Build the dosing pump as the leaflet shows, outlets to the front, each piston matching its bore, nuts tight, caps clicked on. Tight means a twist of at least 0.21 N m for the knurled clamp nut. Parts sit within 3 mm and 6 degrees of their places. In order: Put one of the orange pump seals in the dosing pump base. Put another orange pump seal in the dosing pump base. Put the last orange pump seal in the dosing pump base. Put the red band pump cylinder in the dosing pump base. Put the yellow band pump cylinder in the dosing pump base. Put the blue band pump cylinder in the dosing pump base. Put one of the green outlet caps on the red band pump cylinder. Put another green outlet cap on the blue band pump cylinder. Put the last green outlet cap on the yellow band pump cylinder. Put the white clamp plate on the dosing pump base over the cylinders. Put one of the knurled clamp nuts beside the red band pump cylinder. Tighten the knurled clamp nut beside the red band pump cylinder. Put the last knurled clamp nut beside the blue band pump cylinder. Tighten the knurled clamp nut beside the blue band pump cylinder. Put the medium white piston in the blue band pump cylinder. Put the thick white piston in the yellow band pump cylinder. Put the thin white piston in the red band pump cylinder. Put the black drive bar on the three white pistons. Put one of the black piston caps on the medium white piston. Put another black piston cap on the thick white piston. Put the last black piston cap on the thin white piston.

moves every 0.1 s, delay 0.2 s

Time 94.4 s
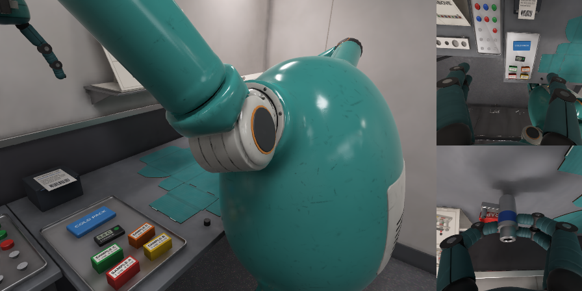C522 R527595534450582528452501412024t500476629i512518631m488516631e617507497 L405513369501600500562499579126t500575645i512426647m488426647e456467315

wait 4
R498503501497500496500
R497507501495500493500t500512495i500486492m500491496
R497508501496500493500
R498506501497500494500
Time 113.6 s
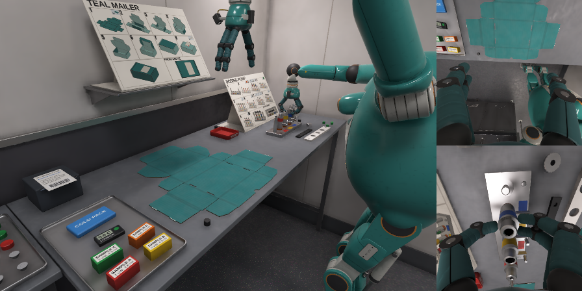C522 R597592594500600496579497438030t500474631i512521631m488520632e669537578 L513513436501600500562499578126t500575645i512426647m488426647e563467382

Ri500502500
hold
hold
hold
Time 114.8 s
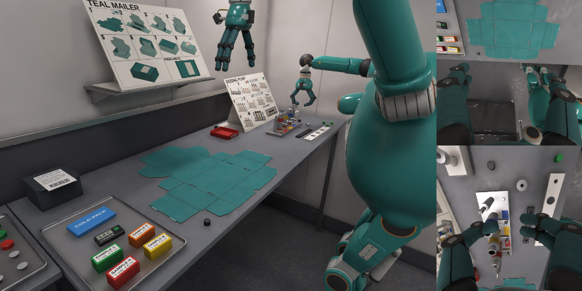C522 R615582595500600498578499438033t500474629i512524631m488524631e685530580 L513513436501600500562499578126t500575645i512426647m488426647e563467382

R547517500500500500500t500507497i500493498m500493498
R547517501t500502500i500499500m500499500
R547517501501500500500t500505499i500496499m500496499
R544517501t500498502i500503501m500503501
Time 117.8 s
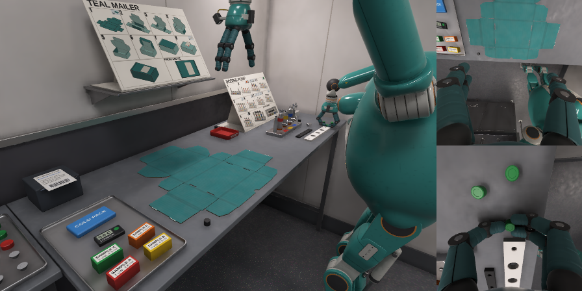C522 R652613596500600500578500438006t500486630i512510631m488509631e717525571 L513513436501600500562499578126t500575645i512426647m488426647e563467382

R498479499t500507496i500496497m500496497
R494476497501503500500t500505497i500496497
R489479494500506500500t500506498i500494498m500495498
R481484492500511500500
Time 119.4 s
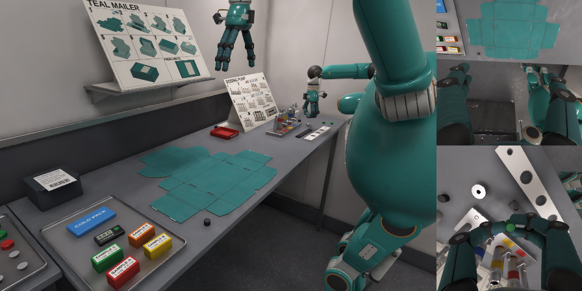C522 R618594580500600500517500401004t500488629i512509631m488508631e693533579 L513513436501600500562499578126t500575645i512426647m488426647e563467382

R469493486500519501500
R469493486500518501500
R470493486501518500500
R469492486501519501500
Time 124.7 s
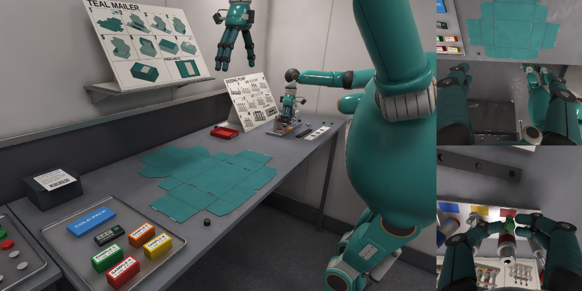C522 R586597565496600494453493412017t500483630i512516631m488516631e663544576 L513513436501600500562499578126t500575645i512426647m488426647e563467382

R500485500
hold
hold
hold
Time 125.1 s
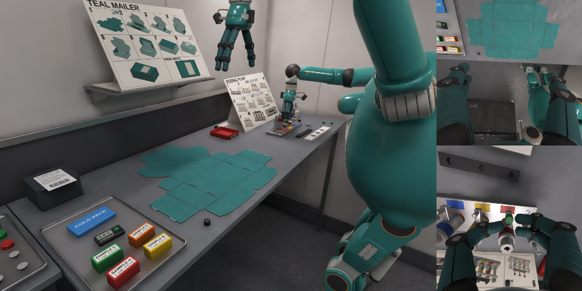C522 R586591565496600494453493412016t500483630i512516631m488516631e663542576 L513513436501600500562499578126t500575645i512426647m488426647e563467382

hold
R510494507t500496500i500504500m500504500
R522490514501500499500t500494500i500506500m500506500
R533496522i500505500
R540505526
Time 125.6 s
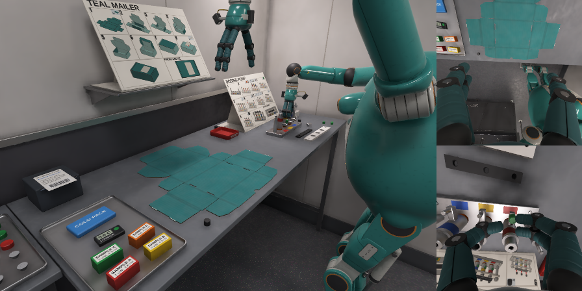C522 R588590566496600494453493412018t500482630i512517631m488517631e664541577 L513513436501600500562499578126t500575645i512426647m488426647e563467382

R544509529501500499500
R544509529
R543508529
R544508529501500499500
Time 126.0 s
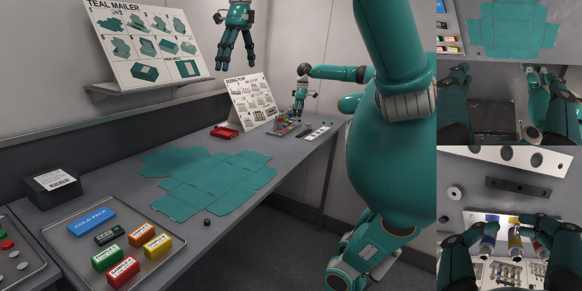C522 R606591579498600496453496412028t500477629i512522631m488522631e680538579 L513513436501600500562499578126t500575645i512426647m488426647e563467382

R544508529
R543508529501500499500
R544508529
R544508529501500499500
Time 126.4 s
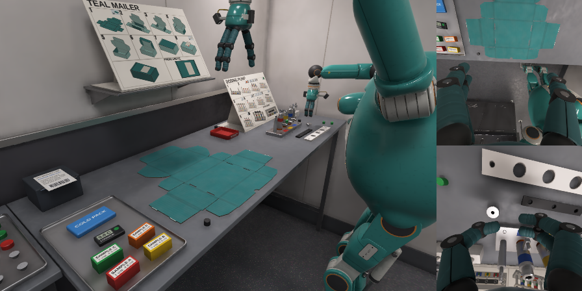C522 R625595592498600497452497412028t500477630i512522631m488522631e698534578 L513513436501600500562499578126t500575645i512426647m488426647e563467382

R543508529
R542508528501500499500
R536507524
R527505518501500499500
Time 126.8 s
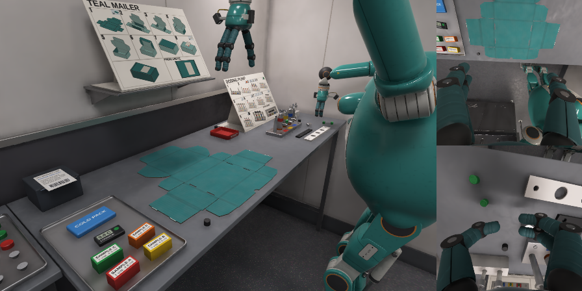C522 R644599604499600499452498412028t500477630i512522631m488522631e710528574 L513513436501600500562499578126t500575645i512426647m488426647e563467382

R514502510
R504501503501500500500
hold
R500500500
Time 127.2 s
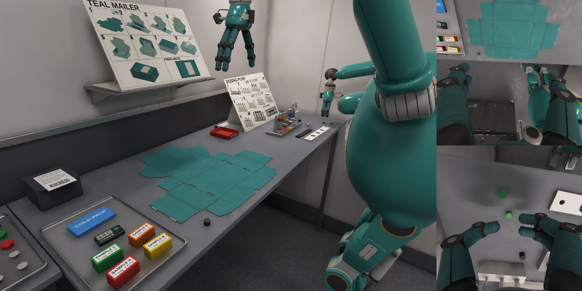C522 R654601611500600500452500412028t500477630i512522631m488522631e716524572 L513513436501600500562499578126t500575645i512426647m488426647e563467382

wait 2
R499510501
R498519503
R498523503
R499520501
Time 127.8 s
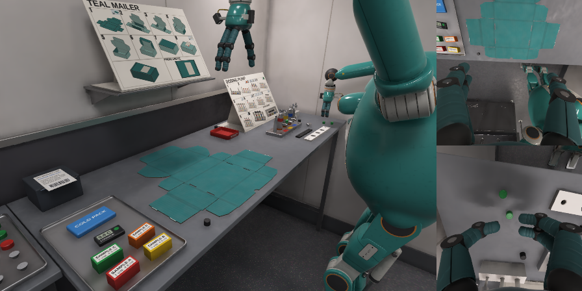C522 R654601611500600501452500412028t500477630i512522631m488522631e715525572 L513513436501600500562499578126t500575645i512426647m488426647e563467382

R500516500
R500511500500500500500t500506500i500496500m500496500
R500507500t500507500i500495500m500495500
R500504500i500495500m500495500
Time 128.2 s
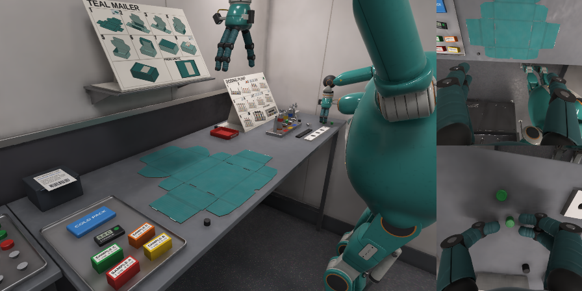C522 R653611612500600500452500412028t500477630i512522631m488522631e714530573 L513513436501600500562499578126t500575645i512426647m488426647e563467382

Ri500495500m500495500
Rt500502500i500495500m500495500
Ri500495500m500495500
Rt500503500i500495500m500495500
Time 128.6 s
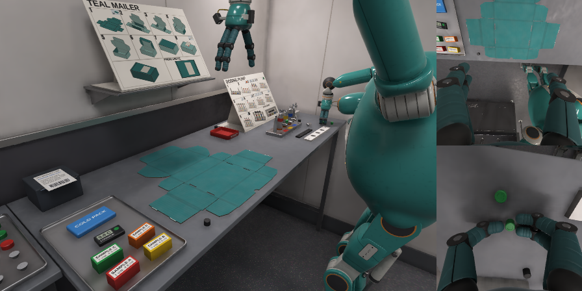C522 R653613612500600500452500412016t500484630i512517631m488517631e713531573 L513513436501600500562499578126t500575645i512426647m488426647e563467382

Rt500503500i500495500m500495500
Rt500504500i500495500m500495500
Rt500499500i500495500m500495500
Rt500501498i500499499m500499499
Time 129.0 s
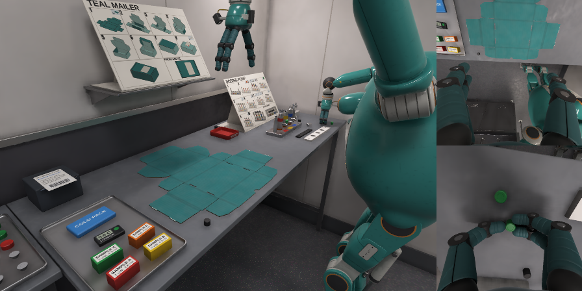C522 R653613612500600500452500412008t500486630i512511631m488511631e713531573 L513513436501600500562499578126t500575645i512426647m488426647e563467382

R500499500t500503497i500498498m500498498
R499489500t500507496i500497497m500497497
R497478499
R491474495t500506498i500495498m500496498
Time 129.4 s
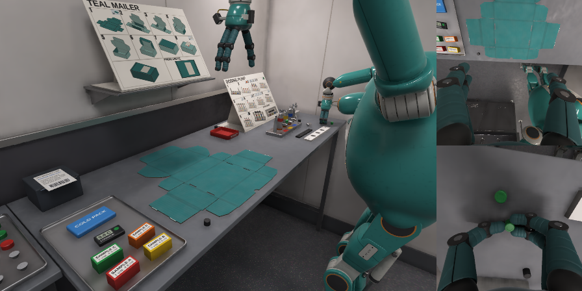C522 R653613612500600500452500412006t500486629i512509631m488509630e713531573 L513513436501600500562499578126t500575645i512426647m488426647e563467382

R483476492500501500500m500495498
R471480486500502500500
R460483482500502500500i500494497
R455484479500502500500e472508509
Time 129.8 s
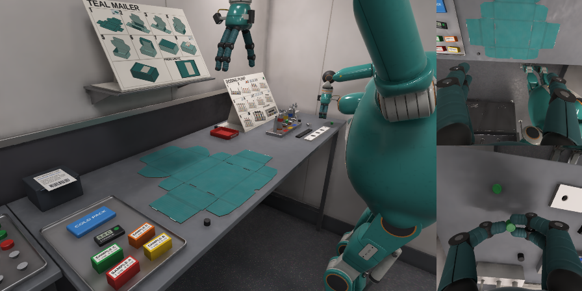C522 R649603610500600500452500412005t500488629i512509631m488509630e713528573 L513513436501600500562499578126t500575645i512426647m488426647e563467382

R455485479500503500500e469507509
R455485479500503500500
R456486479500502500500
R455484479500502500500
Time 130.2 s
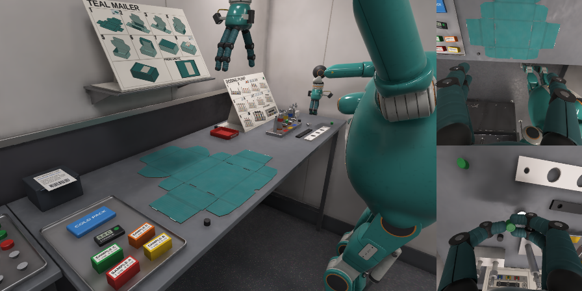C522 R631595602500600500449500414004t500488629i512509631m488509631e702531577 L513513436500600500562499578126t500575645i512426647m488426647e563467382

R457486479500502500500
R464488483500502501500
R473491488500502501500
R485495493
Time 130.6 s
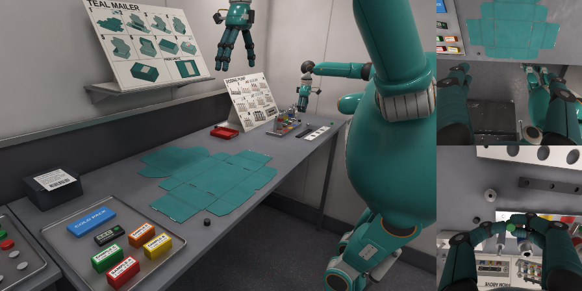C522 R612589592500600500446500416004t500488629i512509631m488509631e686534579 L513513436500600500562499578126t500575645i512426647m488426647e563467382

hold
hold
hold
hold
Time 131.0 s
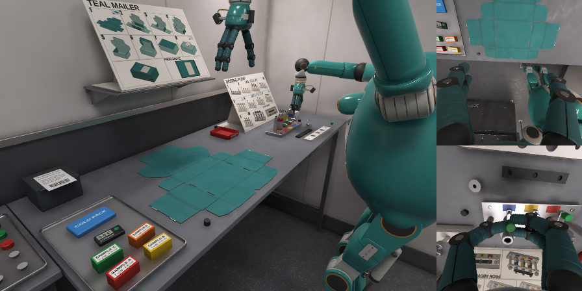C522 R604586589500600500445500417004t500488629i512509631m488509631e679535579 L513513436501600500562499578126t500575645i512426647m488426647e563467382

R500509501497500502500
R500518502494500504500
R500518502494500504500
R500513501496500502500
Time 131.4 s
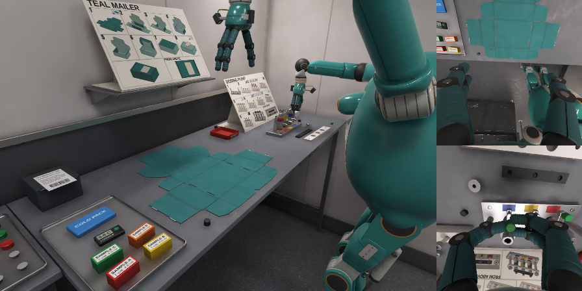C522 R605588589499600498445498417004t500488629i512509631m488509631e680536579 L513513436501600500562499578126t500575645i512426647m488426647e563467382

R500511500
R500511500
R500511500
R500512500
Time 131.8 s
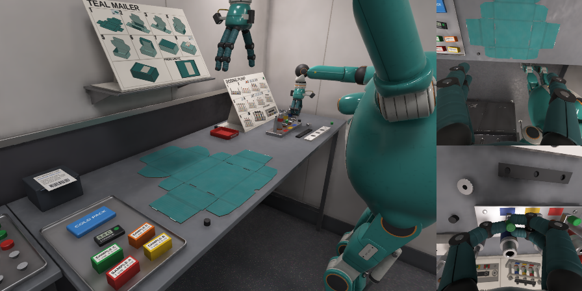C522 R604594589495600492445491417004t500488629i512509631m488509631e681539579 L513513436501600500562499578126t500575645i512426647m488426647e563467382

R500508499
R500505500
hold
hold
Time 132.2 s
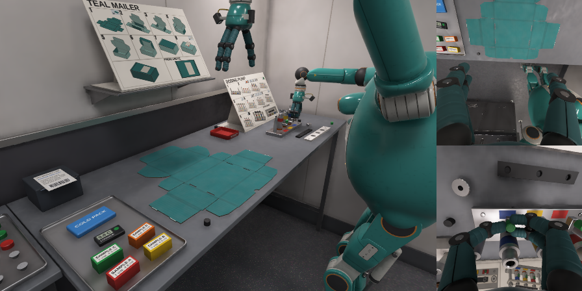C522 R604597589495600492445491417004t500488629i512509630m488509630e681540579 L513513435501600500562499578126t500575645i512426647m488426647e563467382

hold
R499501501
R499499501
R499497501
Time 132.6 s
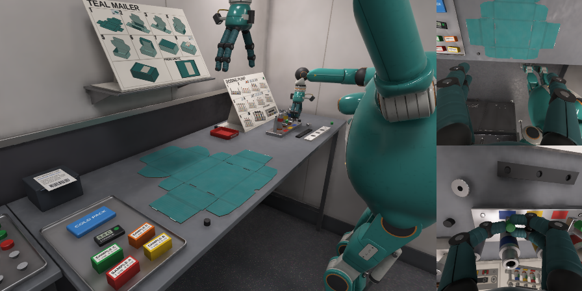C522 R605598589495600492445491417004t500488629i512509630m488509630e681541579 L513513436501600500562499578126t500575645i512426647m488426647e563467382

R500495501
hold
hold
Rt500505498i500495496m500494496
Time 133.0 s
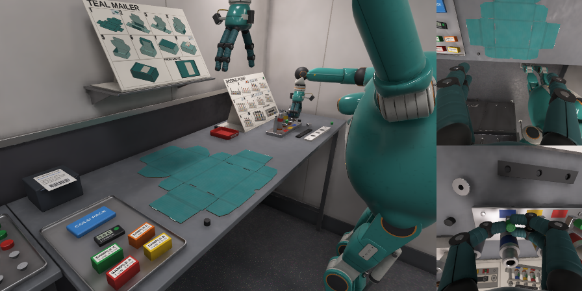C522 R604597589495600492445491417004t500488629i512509631m488509631e681540579 L513513436501600500562499578126t500575645i512426647m488426647e563467382

hold
hold
R500500499
R500501499
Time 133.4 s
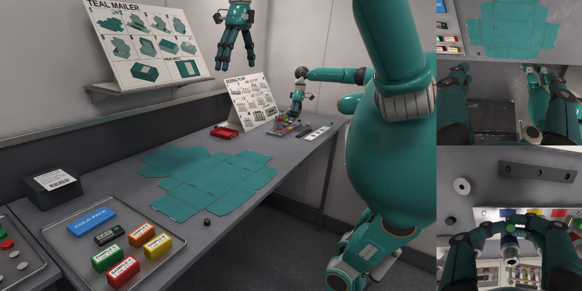C522 R604596589495600492445491417004t500488630i512509631m488509631e681540579 L513513436501600500562499578126t500575645i512426647m488426647e563467382

hold
Rt500504498i500496497m500496497
Rt500501499i500499499m500499499
Rt500499500i500501500m500501500
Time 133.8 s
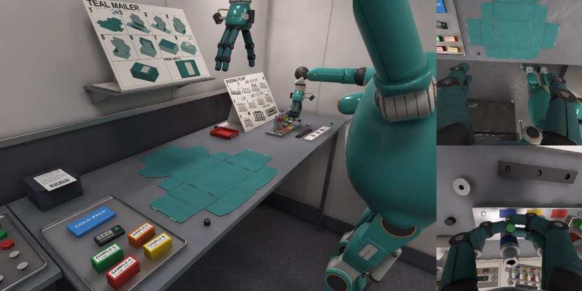C522 R604597589495600492445491417004t500488630i512509630m488509631e681540579 L513513436501600500562499578126t500575645i512426647m488426647e563467382

Rt500498500i500502500m500502500
Rt500497500i500503500m500504500
Rt500496500i500504500m500505500
Rt500496500i500506500m500506500
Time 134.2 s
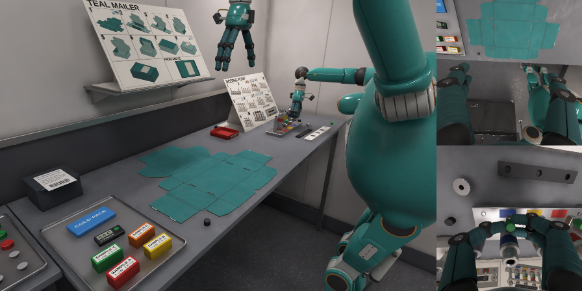C522 R604597589495600492445491417007t500486630i512510631m488510631e681540579 L513513436501600500562499578126t500575645i512426647m488426647e563467382

Rt500498500m500504500
Ri500503500
Ri500501500
hold
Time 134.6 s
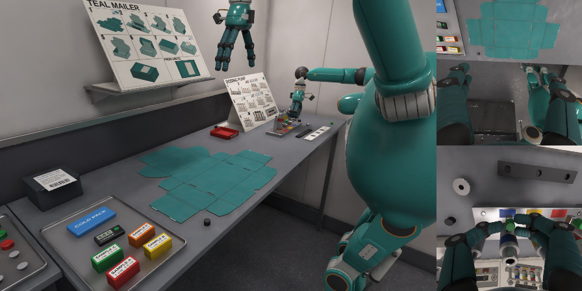C522 R604597589495600492445491417016t500482630i512515631m488516631e681540579 L513513436501600500562499578126t500575645i512426647m488426647e563467382

hold
R500499500
R500490499
R500481500
R500485500
hold
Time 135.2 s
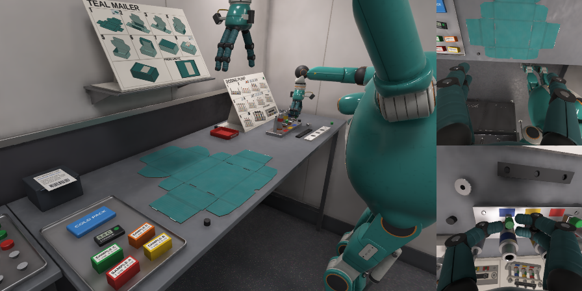C522 R604595589495600492445491417017t500482630i512516631m488516631e681539579 L513513436501600500562499578126t500575645i512426647m488426647e563467382

R501500500
hold
hold
hold
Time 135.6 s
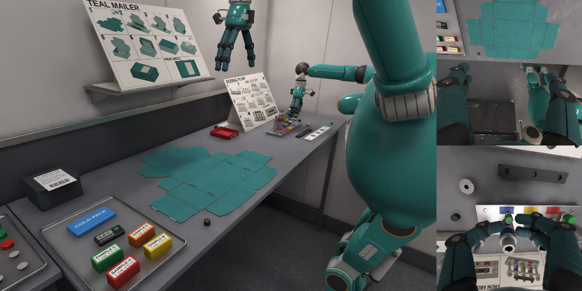C522 R604591589495600492445491417017t500482630i512516631m488516631e681538579 L513513436501600500562499578126t500575645i512426647m488426647e563467382

R510495503500499500500t500495500i500506500m500506500
R521491507
R533496511501499500500
R541505513502498499500t500498500
R545509514
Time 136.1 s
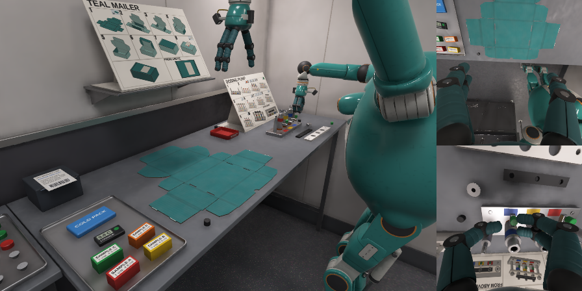C522 R609589591495600492445491417024t500479630i512520631m488520631e685536579 L513513436501600500562499578126t500575645i512426647m488426647e563467382

R546509515501498499500
R546509514502498498500
R546509514502498498500
R546509515502498499500
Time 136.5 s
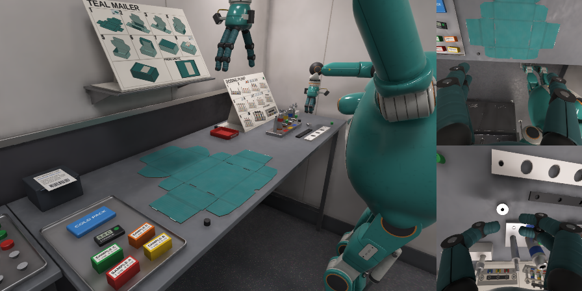C522 R628592597496600495447494415028t500477630i512522631m488522631e701531577 L513513436501600500562499578126t500575645i512426647m488426647e563467382

R546509515501498499500
R545509514501498499500
R544508513502498499500
R537507511502498499500
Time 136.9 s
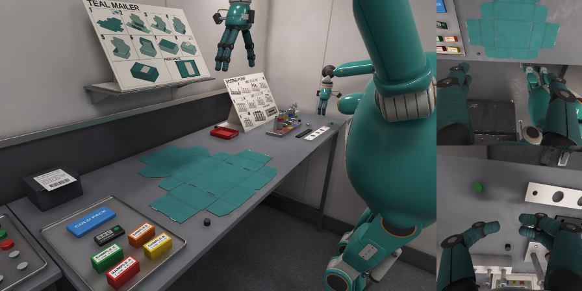C522 R648596603498600498450497413028t500477630i512522631m488522631e715523572 L513513436501600500562499578126t500575645i512426647m488426647e563467382

R527505509
R514503505
R505501502500500499500
hold
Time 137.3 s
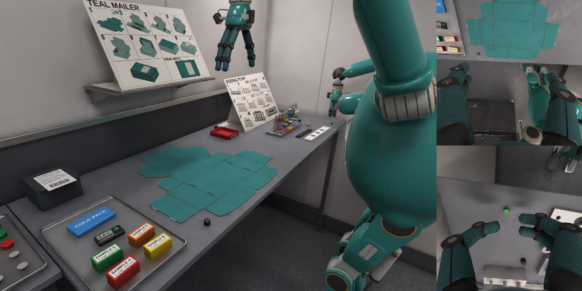C522 R664599608499600500452500412028t500477630i512522631m488522631e722515568 L513513436501600500562499578126t500575645i512426647m488426647e563467382

hold
hold
R498511500
R497521501
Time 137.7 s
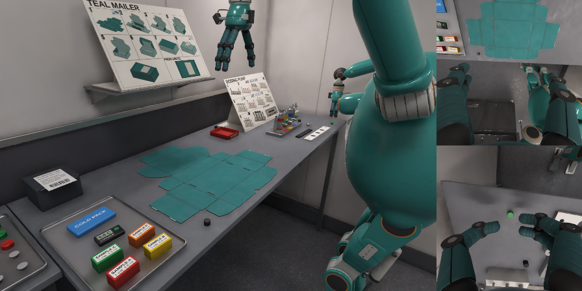C522 R665600609500600500452500412028t500477630i512522631m488522631e722515568 L513513436501600500562499578126t500575645i512426647m488426647e563467382

R498525502
R499522502
R500517500
R500512499t500505500i500495500m500495500
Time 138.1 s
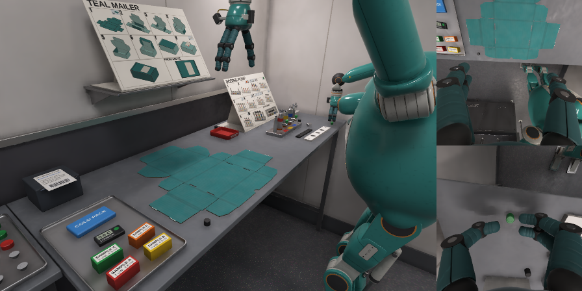C522 R664608609500600500452500412028t500477630i512522631m488522631e721520569 L513513436501600500562499578126t500575645i512426647m488426647e563467382

R500507500t500506500
R500504500i500495500m500495500
Rt500503500i500495500m500494500
Rt500502500i500495500m500495500
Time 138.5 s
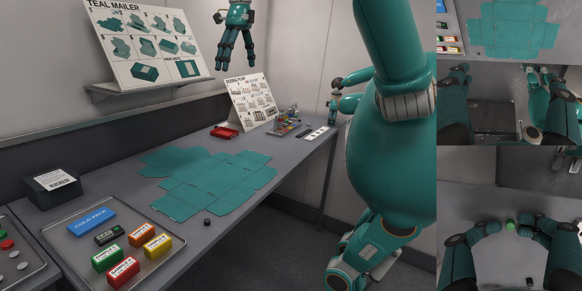C522 R664612609500600500452500412022t500480630i512519631m488519631e720524570 L513513436501600500562499578126t500575645i512426647m488426647e563467382

Rt500502500i500495500m500495500
Rt500503500i500495500m500495500
Rt500504500i500495500m500495500
Rt500504500i500495500m500495500
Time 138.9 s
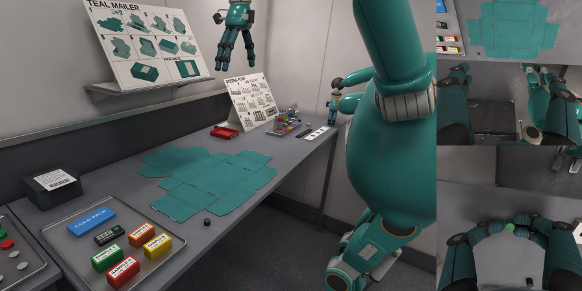C522 R664613609500600500452500412012t500484630i512513631m488513631e720524570 L513513436501600500562499578126t500575645i512426647m488426647e563467382

Rt500501500i500495500m500495500
Rt500501499i500499499m500499499
R500499500t500503497i500498498m500498498
R500490500t500506496i500496497m500497497
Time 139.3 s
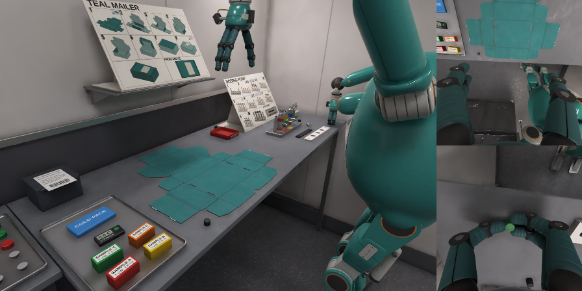C522 R664613609500600500452500412006t500486630i512509631m488509631e720524570 L513513436501600500562499578126t500575645i512426647m488426647e563467382

R498478499t500506496
R492474497t500506497i500495497m500495498
R484476493
R472481488
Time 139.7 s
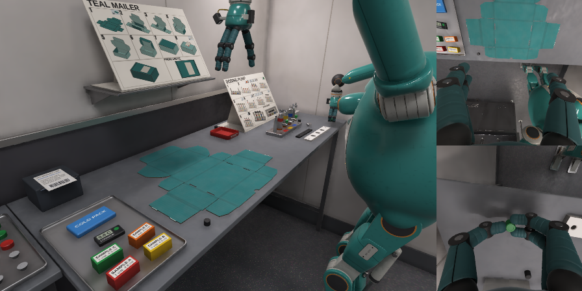C522 R663607609500600500452500412005t500487629i512509630m488509630e721521569 L513513436501600500562499578126t500575645i512426647m488426647e563467382

R461485483
R455488480i500494497
R454489479
R454489479
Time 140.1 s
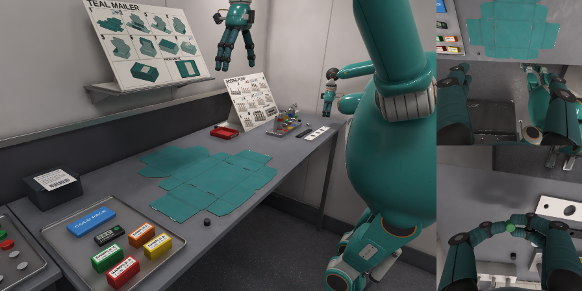C522 R650599603500600500452500412004t500488629i512509630m488509630e717522571 L513513436501600500562499578126t500575645i512426647m488426647e563467382

R454489479
R455490479
R454490479500500501500e462511508
R454489480
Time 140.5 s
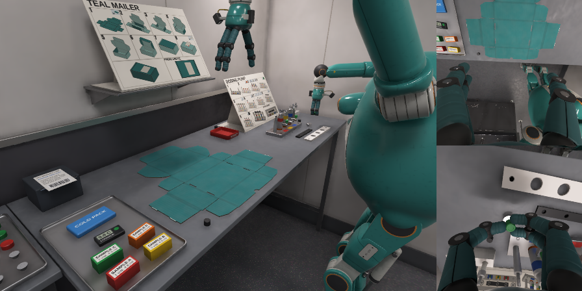C522 R630594593500600500452500412004t500488629i512509631m488509630e705531576 L513513436500600500562499578126t500575645i512426647m488426647e563467382

R454489480
R455490479501500500500
R456490480
R463491483
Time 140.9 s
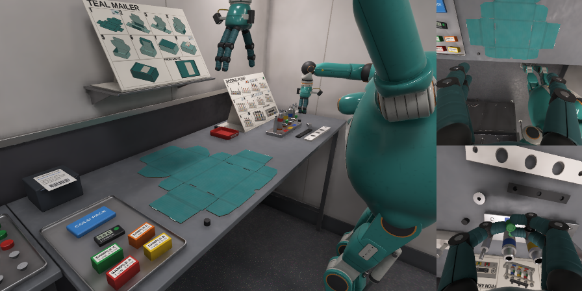C522 R610589584500600500452500412004t500488629i512509631m488509631e687535579 L513513436501600500562499578126t500575645i512426647m488426647e563467382

R472494487
R485497493
hold
R500500500
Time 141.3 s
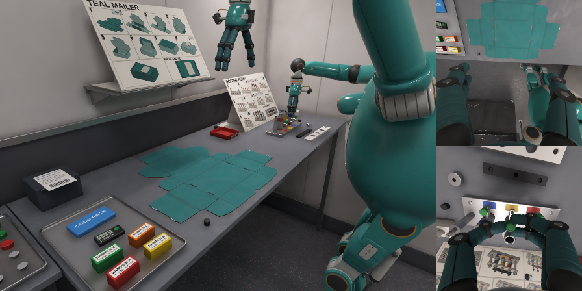C522 R595586578500600500453500412004t500488629i512509631m488509631e671537578 L513513436501600500562499578126t500575645i512426647m488426647e563467382

Rt500505498m500494496
hold
hold
R500510500496500502500
R501519500493500504500
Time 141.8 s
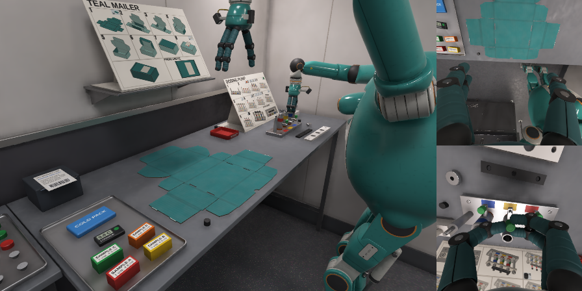C522 R595586578500600500452500412004t500487629i512509631m488508630e670537578 L513513436501600500562499578126t500575645i512426647m488426647e563467382

R501519500494500504500
R500514500496500504500
R500511500
R500511500
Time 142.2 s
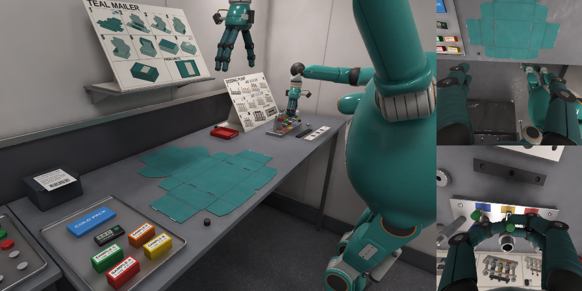C522 R595591577496600493453492412004t500487629i512509631m488508630e672541578 L513513436501600500562499578126t500575645i512426647m488426647e563467382

R500512500
R500513500
R500508500
R500504500
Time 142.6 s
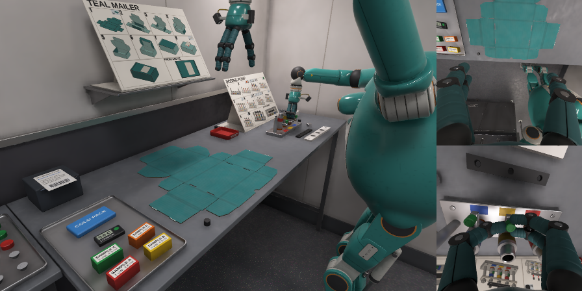C522 R595596577494599492453490413004t500488629i512509630m488508630e674543578 L513513436501600500562499578126t500575645i512426647m488426647e563467382

hold
hold
hold
R499500501
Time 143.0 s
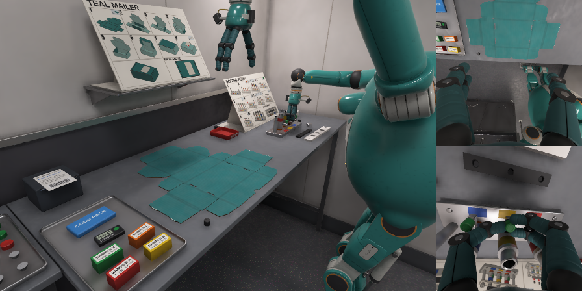C522 R595598577494599492453490412004t500488629i512509630m488508629e674544578 L513513436501600500562499578126t500575645i512426647m488426647e563467382

R499498501
R499496501
R500495501
hold
